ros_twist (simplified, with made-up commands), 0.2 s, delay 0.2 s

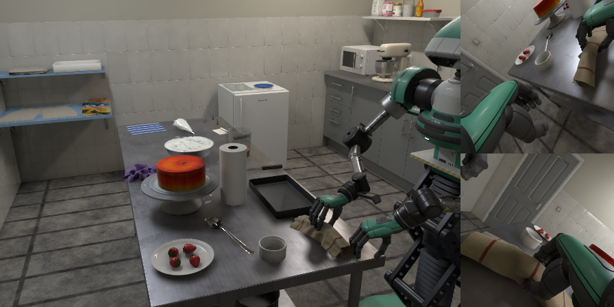R 546 3 888, 51 9 -86, 84 14 52, 26, tips 15 13 124, 21 54 126, 4 53 126, -12 59 121, -28 49 109. L 547 251 939, 11 -8 -99, -81 57 -14, 36, tips 15 -21 124, 21 -72 125, 4 -73 125, -12 -72 122, -28 -75 109. Base. Camera 1228 1047 1594, -31 -89 -34, -94 33 -1

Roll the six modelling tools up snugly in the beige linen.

right_twist: {linear: {x: 0.000, y: 0.000, z: 0.000}, angular: {x: 0.00, y: 0.00, z: 0.00}}
right_gripper: {position: 0.010}
right_thumb: {thumb_x: 0.000, thumb_y: 0.014, thumb_z: -0.003}
right_index: {index_x: -0.001, index_y: -0.008, index_z: -0.005}
right_middle: {middle_x: 0.000, middle_y: 0.000, middle_z: 0.000}
right_ring: {ring_x: 0.000, ring_y: 0.000, ring_z: 0.000}
right_little: {little_x: 0.000, little_y: 0.000, little_z: 0.000}
left_twist: {linear: {x: 0.000, y: 0.000, z: 0.000}, angular: {x: 0.00, y: 0.00, z: 0.00}}
left_gripper: {position: 0.036}
left_thumb: {thumb_x: 0.000, thumb_y: 0.000, thumb_z: 0.000}
left_index: {index_x: 0.000, index_y: 0.000, index_z: 0.000}
left_middle: {middle_x: 0.000, middle_y: 0.000, middle_z: 0.000}
left_ring: {ring_x: 0.000, ring_y: 0.000, ring_z: 0.000}
left_little: {little_x: 0.000, little_y: 0.000, little_z: 0.000}
cmd_vel: {linear: {x: 0.000, y: 0.000}, angular: {z: 0.00}}
